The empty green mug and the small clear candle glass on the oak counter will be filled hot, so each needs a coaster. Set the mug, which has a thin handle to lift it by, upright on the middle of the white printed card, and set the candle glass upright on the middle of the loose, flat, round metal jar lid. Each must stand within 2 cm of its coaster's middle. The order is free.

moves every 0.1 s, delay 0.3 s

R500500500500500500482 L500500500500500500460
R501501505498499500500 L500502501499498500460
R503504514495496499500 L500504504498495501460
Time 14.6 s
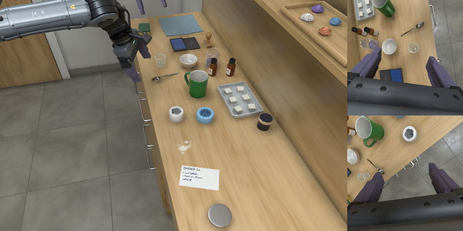C547 R468637432531594516474524407094e382574384 L473631529527584453407535509094e427556630

R506507524492493498500 L500507507496492501500
R507509531491492497500 L500509509495490501460
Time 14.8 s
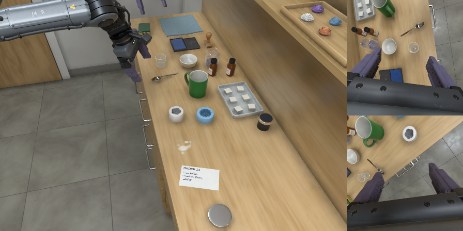C547 R468637432531594515474524407094e382574384 L473631529527584453407535508094e427556630

R508512536491490497500 L500511511494488501472
R507514539491488497500 L500511511493487501500
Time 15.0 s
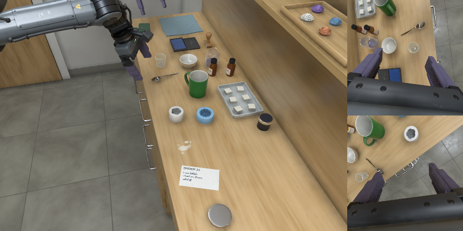C547 R469638436532594512478520405093e386576384 L473632530529583453406534503083e426556631

R507513540492487497500 L500512511493487501500
R506513538493488496500 L500512511494488502500
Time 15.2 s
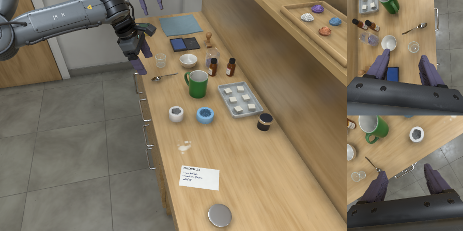C547 R471640444533594507484513402076e392579385 L473634532532582452406533494054e422558632

R506512535495489496500 L500512511494488502500
R504511530497489497500 L500511510493487501500
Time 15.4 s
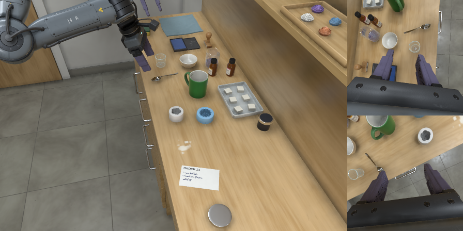C547 R472644452535594504494506400076e398585389 L474637534536579451407532483048e418560634

R504511529499489496500 L500512511493487501500
R503512528500489496500 L500512511494487501500
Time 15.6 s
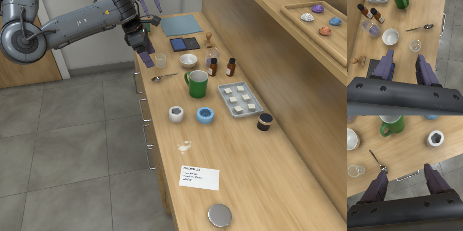C547 R474647461537593502503501400076e403588392 L474639537539578451408529473048e414561636

R503512527500490496500 L500511511494487501500
R502512530501489496500 L500512512493487502500
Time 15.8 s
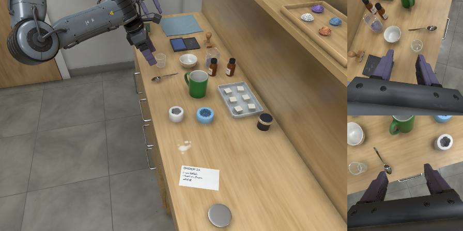C547 R475649468539592504512499401076e410587391 L473642539543576451411527462048e409563637

R501514531502488495500 L500512512493487502500
R502515533503487494500 L500512511494487501500
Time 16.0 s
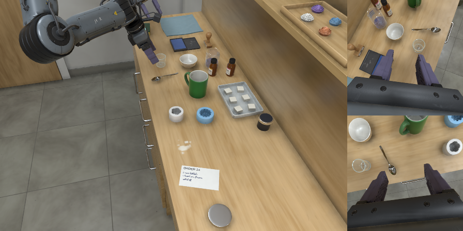C547 R475652474541591506520498402076e421583388 L474644542548574452415524452048e406564637

R501517535504486493500 L500512512494487501500
R499518538506485492500 L500512512493487501500
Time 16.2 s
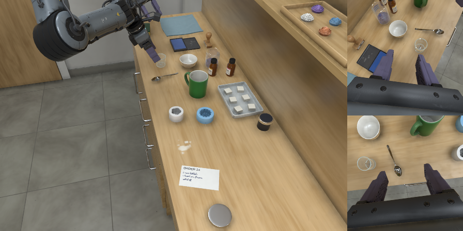C547 R476655481543589510528498404076e429582390 L474647544551572453420519443048e403566638

R499518538507485490500 L500511512493487502500
R498518537508485489500 L500512511494487502500
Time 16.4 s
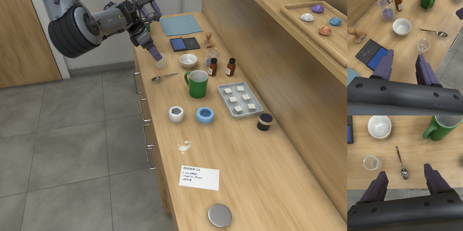C547 R476658488546587517537498407076e437582393 L474650547555570455426516435048e400567638

R498517535508486490500 L500511511494488501500
R497515530508488490500 L500510510494489501500
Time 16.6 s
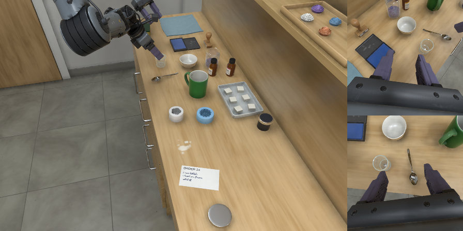C547 R476663498551582528550499413076e443584400 L474653550559569457435510425048e396569637

R497512525508490491500 L500509509496491501500
R497510520507492493500 L499507506497492501500
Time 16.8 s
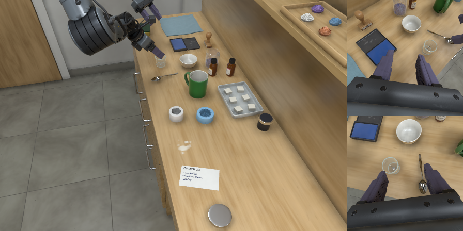C547 R476666504553577536557500418076e444586402 L474655552562568460440507420048e395570637

R498507512504495496500 L500504504497495500500
R498503505502498498500 L500502502499498500500
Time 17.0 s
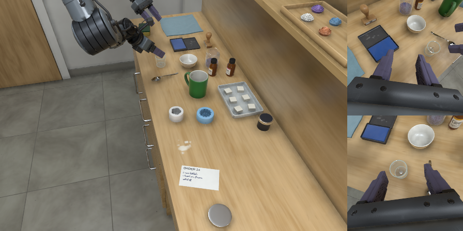C547 R475670511555569547565500424076e444590408 L474658555564567462448502415048e393572636

hold
hold
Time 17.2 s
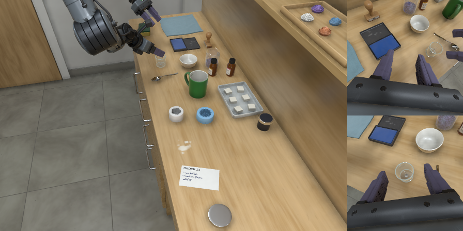C547 R475672514555566551568500427076e443591410 L473659556566566464452500413048e392573636

R501501500
R503510503
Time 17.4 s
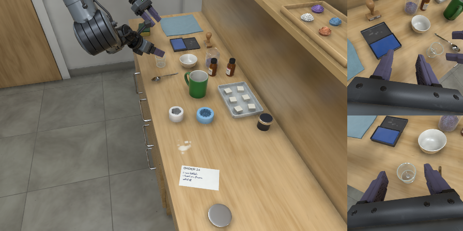C547 R475672515556565552568500427076e443591410 L474659556566566464452500412048e392573636

R506519506
R509527510
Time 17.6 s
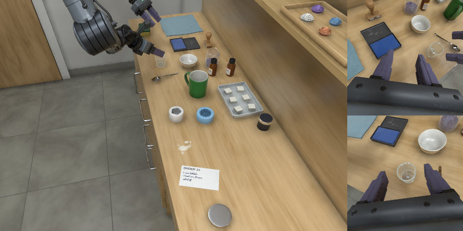C547 R475672515556565552568500427076e443591410 L474659556566566464452500412048e392573636

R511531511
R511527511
